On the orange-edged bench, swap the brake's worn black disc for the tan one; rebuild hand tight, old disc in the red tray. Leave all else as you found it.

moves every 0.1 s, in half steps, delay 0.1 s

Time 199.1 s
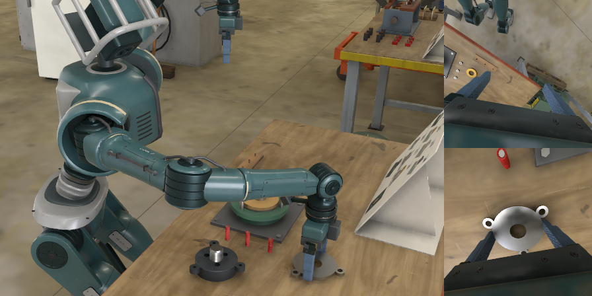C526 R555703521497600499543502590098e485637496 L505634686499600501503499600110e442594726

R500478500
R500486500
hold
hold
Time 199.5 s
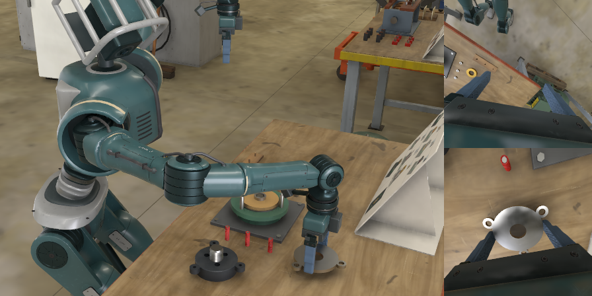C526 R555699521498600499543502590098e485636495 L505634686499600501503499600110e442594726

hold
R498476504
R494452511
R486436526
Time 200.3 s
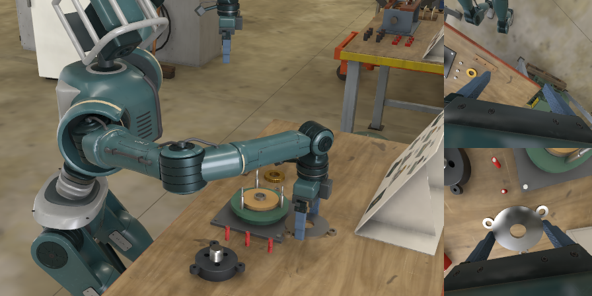C526 R547681534498600499543502590098e483627495 L505634686499600501503499600110e442594726

R452462585e505478512
R452470590e510476518
R453476595
R456484589500500500500
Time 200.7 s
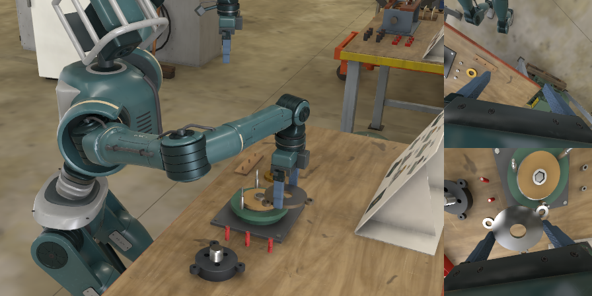C526 R538675551498600500542501591098e484624497 L505634686499600501503499600110e442594726

R459492581
R464498569
R470502556
R476508542
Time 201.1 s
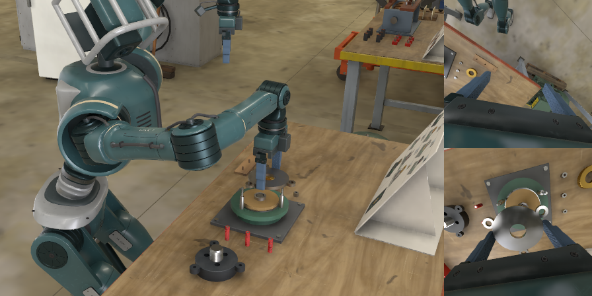C526 R530674568498600499542502591098e489621504 L505634686499600501503499600110e442594726

R483512529
R491512514
R495510504
R500506500
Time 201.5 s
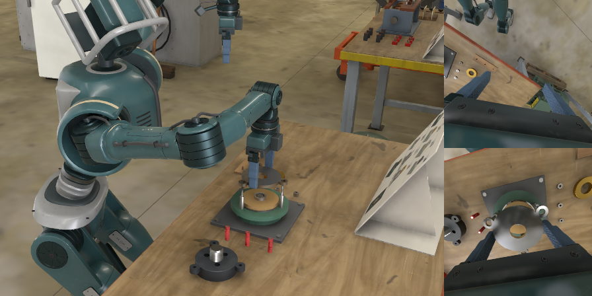C526 R526678573497600500542501591098e491622507 L505634686499600501503499600110e442594726

hold
hold
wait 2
R498504501
R498512504
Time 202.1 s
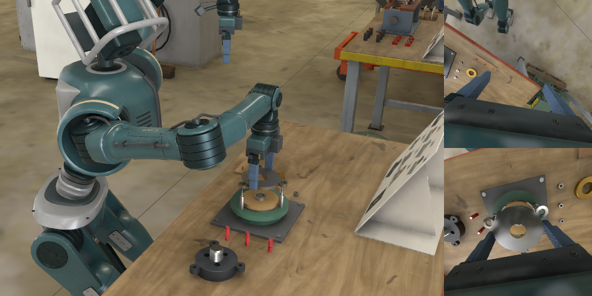C526 R527679573498600500542501591098e491622506 L505634686499600501503499600110e442594726

R498518501
R500520500e500500500
R500518500
R501512502
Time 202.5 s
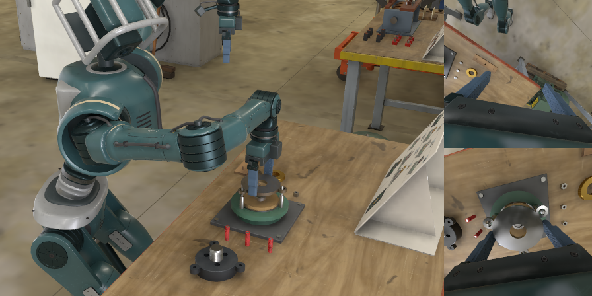C526 R527684573497600500542501591098e492623507 L505634686499600501503499600110e442594726

R500508500
R500504500
R500502500
R498500501
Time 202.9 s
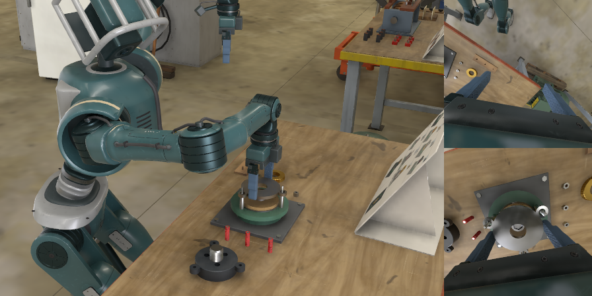C526 R527685573498600500542501591098e492624507 L505634686499600501503499600110e442594726

R498500501
R500502500
R500504500
R498502501
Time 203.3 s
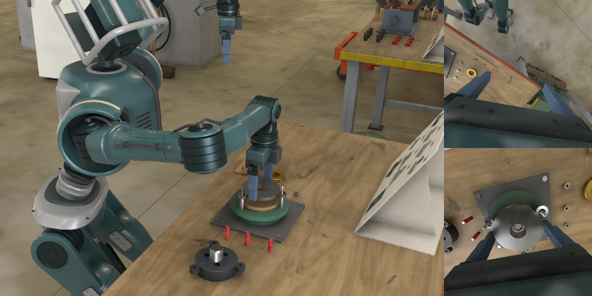C526 R527686574498600500542501591098e492624507 L505634686499600501503499600110e442594726

R498500501
hold
hold
R499508498
R499518498
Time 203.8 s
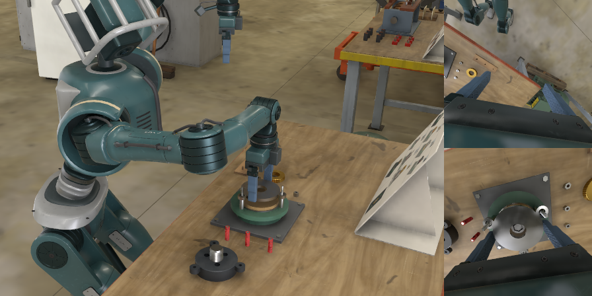C526 R527687574497600500542501591098e492625507 L505634686499600501503499600110e442594726

R500518500
R500510503
R498506501
R500504500
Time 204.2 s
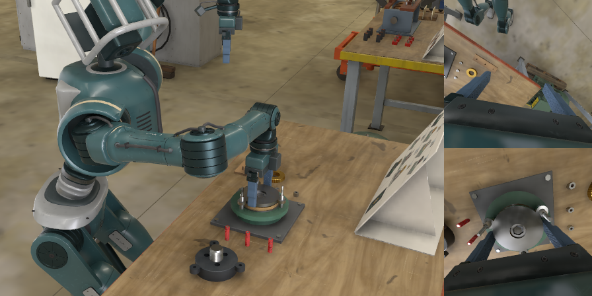C526 R526691574497600500542501591098e493627507 L505634686499600501503499600110e442594726

hold
hold
hold
R500502500500500500514
hold
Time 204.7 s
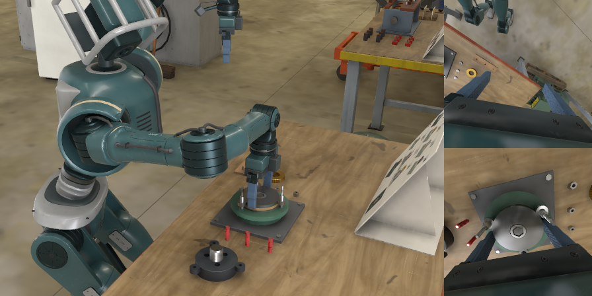C526 R526692574498600500542501591098e493627507 L505634686499600501503499600110e442594726

hold
hold
R499490498
R496470495
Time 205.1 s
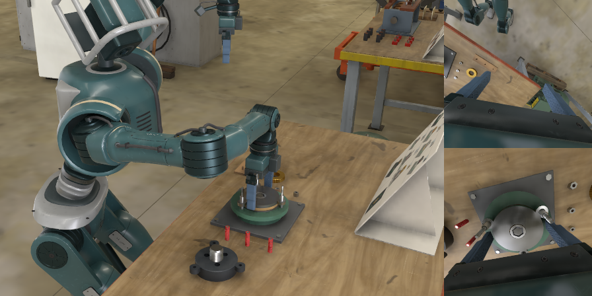C526 R526692574498600500542501591110e493627507 L505634686499600501503499600110e442594726

R487460477
R472466444
R461476420
R455482406
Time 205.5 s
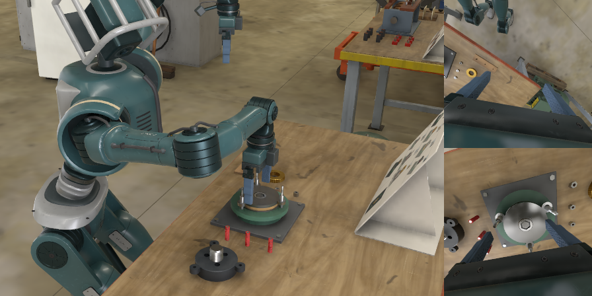C526 R522684565498600500542501591110e484625497 L505634686499600501503499600110e442594726

R454488402e415506428
R451498402
R451502405
R452502406
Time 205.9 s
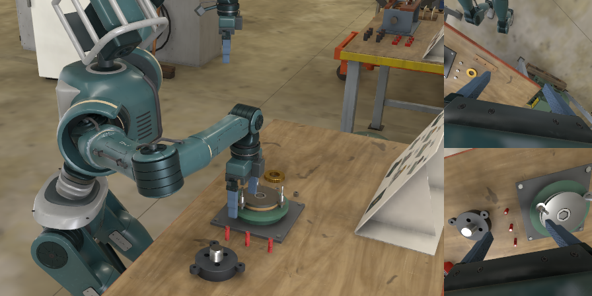C526 R513682547498600500542501591110e469627485 L505634686499600501503499600110e442594726

R456502411500502500500
R461506417
R468512430
R474516443
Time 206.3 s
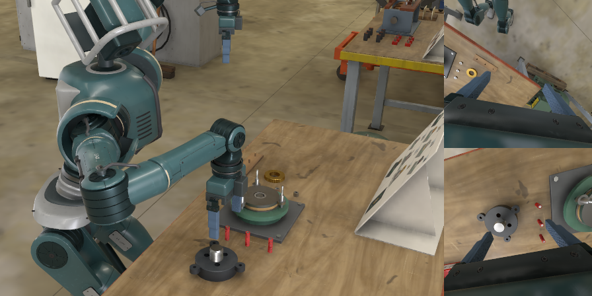C526 R502683525498600501543500590110e444636474 L505634686499600501503499600110e442594726

R481520461
R493522480
R499518493
hold
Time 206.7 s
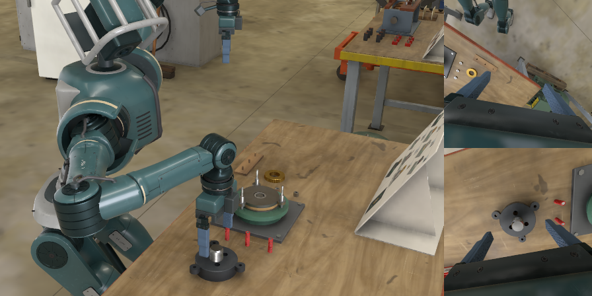C526 R499688518498600500543501590110e439639473 L505634686499600501503499600110e442594726

R500502500
hold
hold
hold
R501516502500500500460
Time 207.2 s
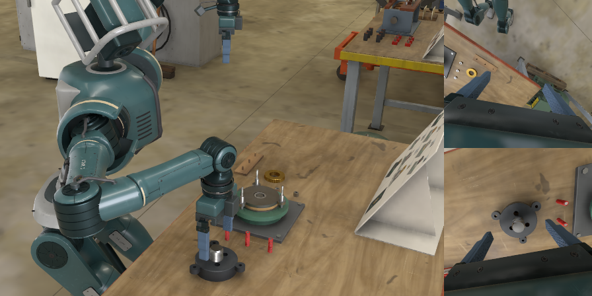C526 R499689518498600500543501590110e439639473 L505634686499600501503499600110e442594726

R501530502500500500460
R501532502500500500460
R501528502500500500460
R500522500500500500460
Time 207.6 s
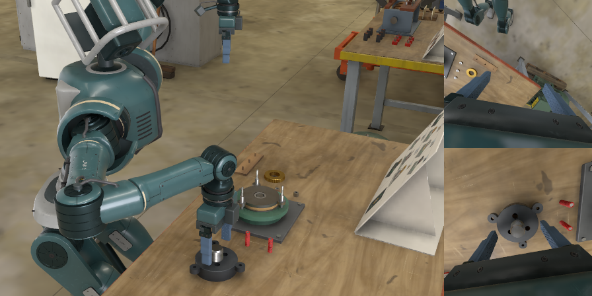C526 R500695518498600500543501590081e439640473 L505634686499600501503499600110e442594726

R499516498500500500464
hold
hold
hold
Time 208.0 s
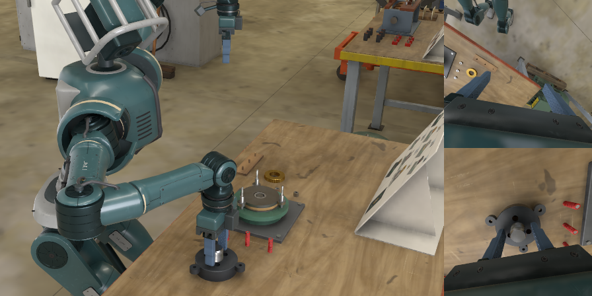C526 R499697518498600500543501590045e439640473 L505634686499600501503499600110e442594726

hold
R500500500500500500460
R500500500500500500460
R500500500500500500464
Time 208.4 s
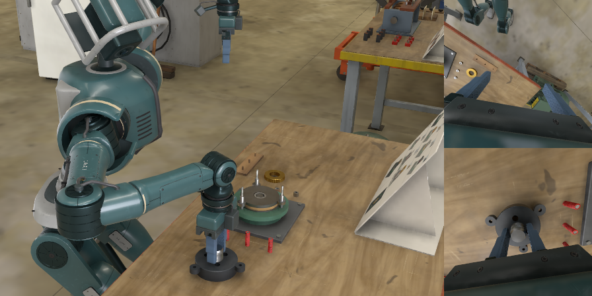C526 R499697518498600500543501590030e439640473 L505634686499600501503499600110e442594726

hold
R500498500
R500486500
R500474500
R501466502
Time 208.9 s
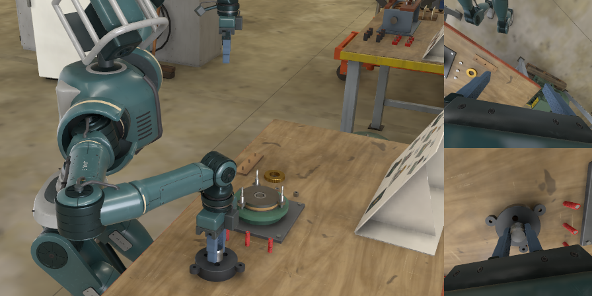C526 R499696518497600500543501590030e439640473 L505634686499600501503499600110e442594726

R501470502
R500472500
hold
hold
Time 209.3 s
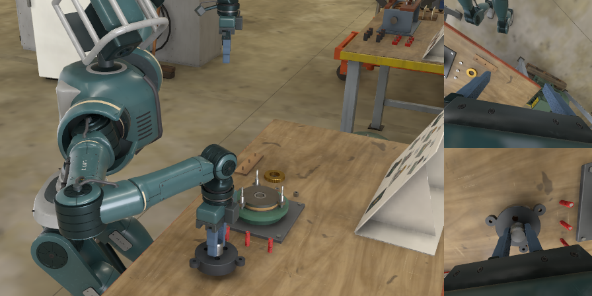C526 R499692518497600500543501590030e439640473 L505634686499600501503499600110e442594726

hold
R505470506
R510450515
R518438529
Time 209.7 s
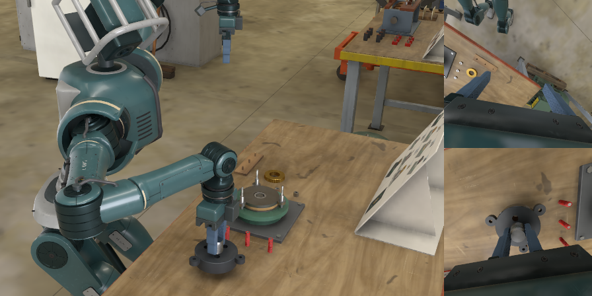C526 R500689518497600500543501590030e441638474 L505634686499600501503499600110e442594726

R523436547e554464513
R527440564e568456520
R529448573e573456526
R533456577e577458533
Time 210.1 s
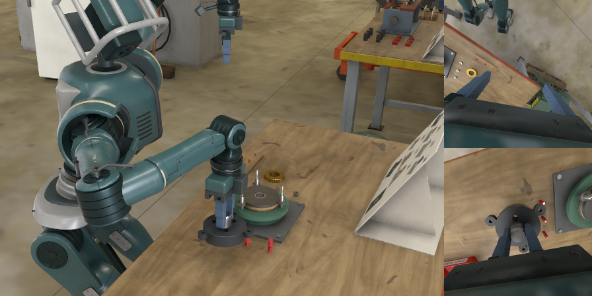C526 R504678528497600500543501590030e451632476 L505634686499600501503499600110e442594726

R538458579e578460540
R539462578e574458547
R539466578e569462551
R538470576e566468554
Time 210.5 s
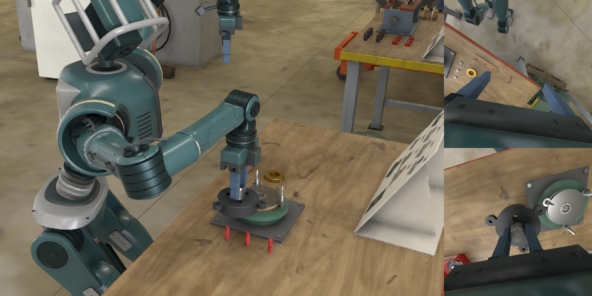C526 R514670547497600500543501590030e472622488 L505634686499600501503499600110e442594726

R538474576e563470559
R538480576e557472562
R536486577e554478564
R531496569e546490555
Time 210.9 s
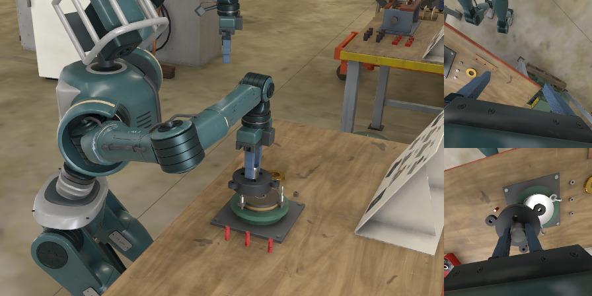C526 R521667562497600500543501590030e482617498 L505634686499600501503499600110e442594726

R525504553e537500545
R514514528e520502525
R505520509e507504508
R499516498e502508499
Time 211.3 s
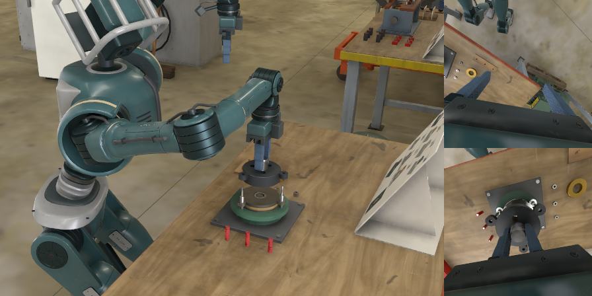C526 R527670574497600500543501590030e490617507 L505634686499600501503499600110e442594726

R497508497e500506497
R497500500e500504497
R497494500e500498500
Re498494501
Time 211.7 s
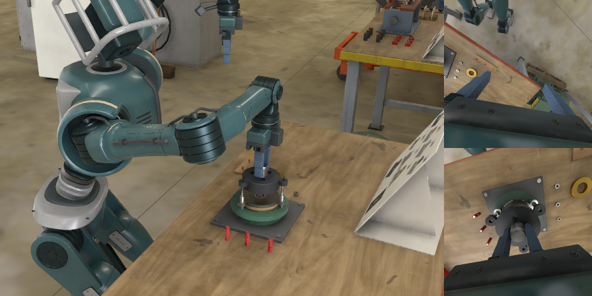C526 R527674573497600500543501590030e491619507 L505634686499600501503499600110e442594726

hold
hold
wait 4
R497490500
hold
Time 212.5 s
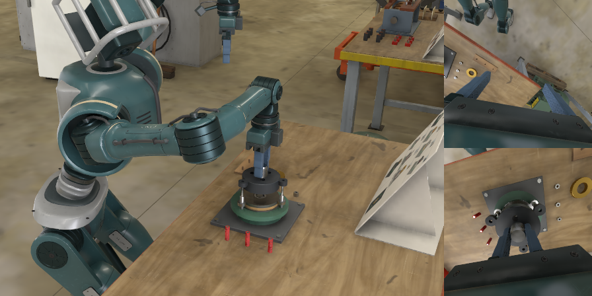C526 R526674573497600500543501590030e490619507 L505634686499600501503499600110e442594726

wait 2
R498494501
R500498500
R500500500
R500498500
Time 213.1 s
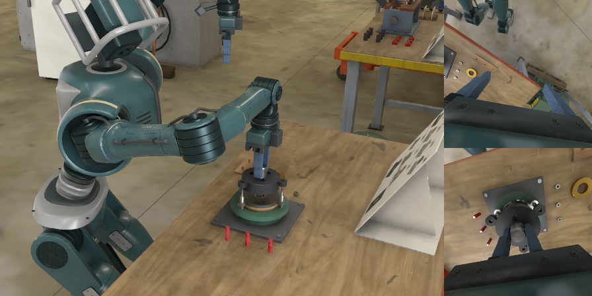C526 R526675573497600500543501590030e491619507 L505634686499600501503499600110e442594726

R498496501
R497496503
R498496501
R498496501
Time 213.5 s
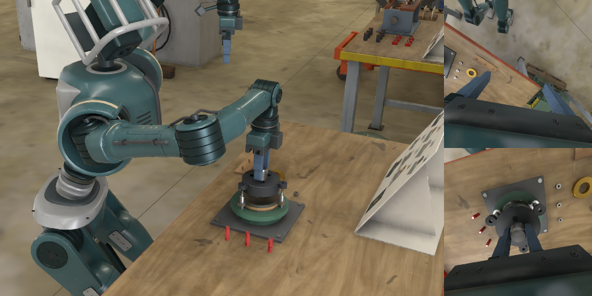C526 R526676573497600500543501590030e491620507 L505634686499600501503499600110e442594726

hold
hold
R499490498
hold
hold
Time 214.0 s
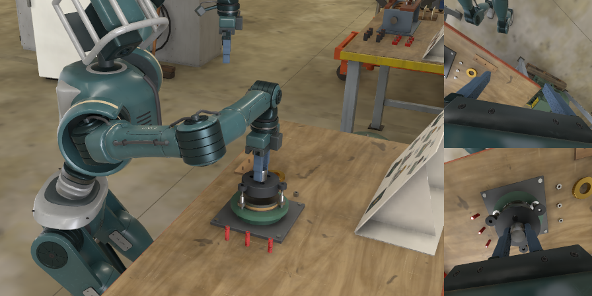C526 R526677573497600500543501590030e491620507 L505634686499600501503499600110e442594726

hold
R498502501
R498514501
R500514500
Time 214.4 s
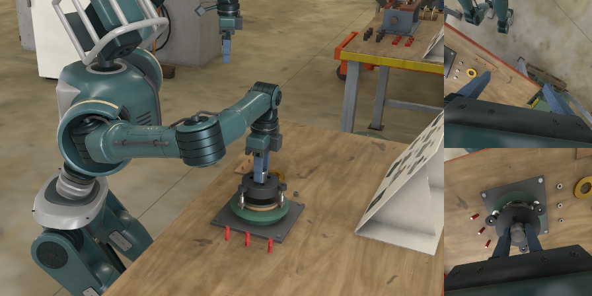C526 R526679573497600500543501590030e491621507 L505634686499600501503499600110e442594726

R500506500
R500502500
R498498501
R498494501
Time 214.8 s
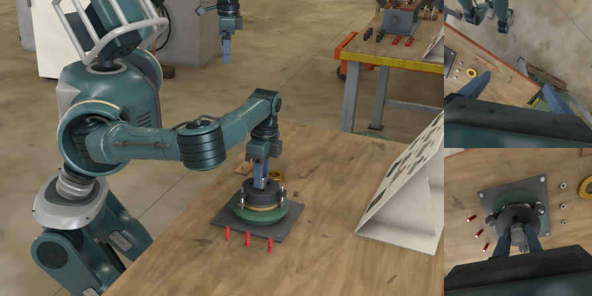C526 R527682573498600500543501590030e491622506 L505634686499600501503499600110e442594726

hold
hold
R498502501500500500516
hold
hold
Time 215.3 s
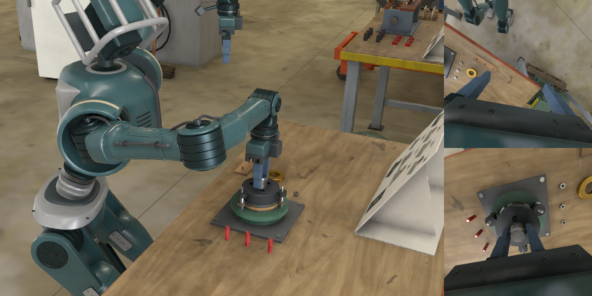C526 R526682574498600500543501590038e491622507 L505634686499600501503499600110e442594726

hold
hold
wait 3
R502500499
R502502499
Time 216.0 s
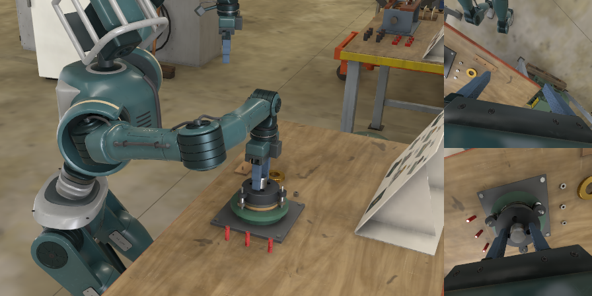C526 R526682574498600500543501590046e492623507 L505634686499600501503499600110e442594726

hold
hold
hold
R500478500
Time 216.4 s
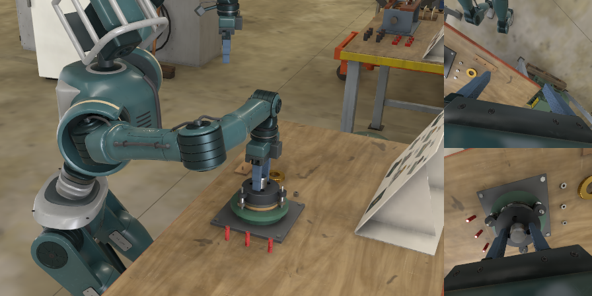C526 R527682573497600500543501590046e492623507 L505634686499600501503499600110e442594726

R500458500500502500500
R498454504500518500500e494472505
R499464514500538500500e499470514
R503482546500562500500e516474539
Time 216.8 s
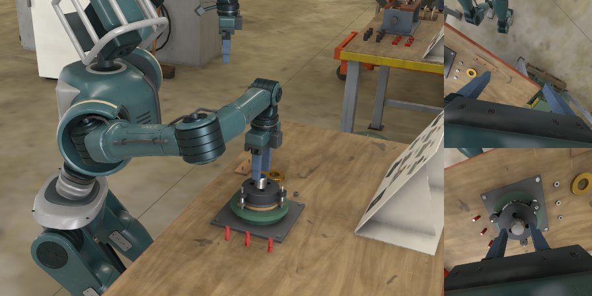C526 R526674574498600500552501586046e491619507 L505634686499600501503499600110e442594726

R505502578500578500500e531478566
R507520593500578500500
R508532591500574500500
R503546585500568500500
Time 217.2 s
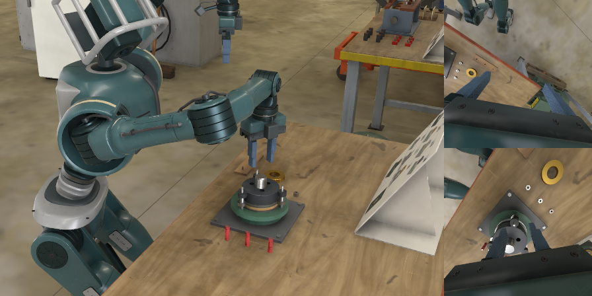C526 R528676591498600501589501546046e496615520 L505634686499600501503499600110e442594726

R501554579500564500500
R497560564502558499500
R497562545502552499500
R500558527502544499500
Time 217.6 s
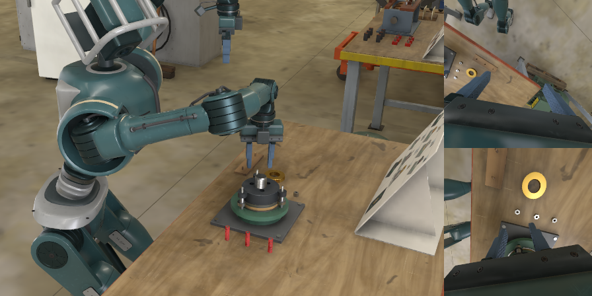C526 R528688606498600502600501500046e503617536 L505634686499600501503499600110e442594726

R503550516502536499500
R502536509500522500500
R500524503500510500500e502504509
hold
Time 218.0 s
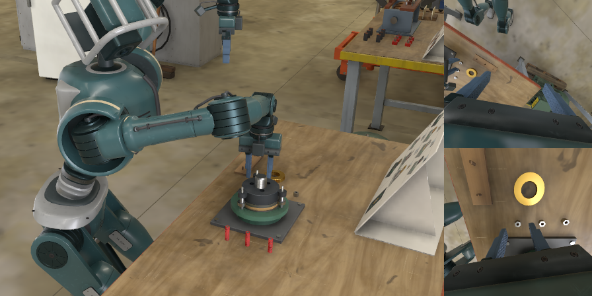C526 R528698609499600502597501478046e505622541 L505634686499600501503499600110e442594726

R500502500
hold
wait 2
R503516500500500500479
R504532502
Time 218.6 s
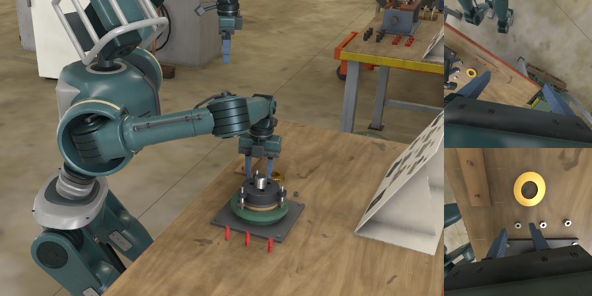C526 R528699609499600502597501477046e505622541 L505634686499600501503499600110e442594726

R503532503
R500520503
R498510501
hold
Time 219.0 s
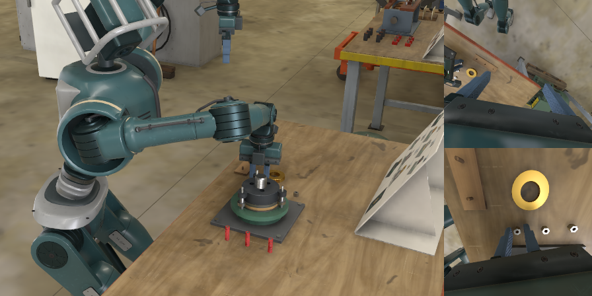C526 R529705610499600502597501477025e506625542 L505634686499600501503499600110e442594726

hold
R500500500
R500500500500500500476
hold
hold
